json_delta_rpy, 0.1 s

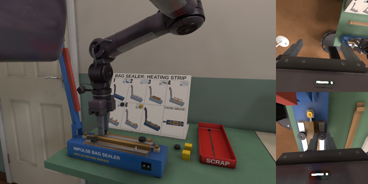R 392 -26 88, 1 0 -100, 100 7 1, 24. L 495 289 401, 0 0 -100, 0 -100 0, 110. Base. Camera -130 -348 341, 92 33 -18, 34 -94 0

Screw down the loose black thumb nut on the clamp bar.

{"right": {"position": {"x": -0.2, "y": 0.1, "z": 0.9}, "rotation": {"roll": -0.3, "pitch": 0.1, "yaw": -10.9}, "grip": 0.19}, "left": {"position": {"x": -0.2, "y": -0.3, "z": 0.2}}}
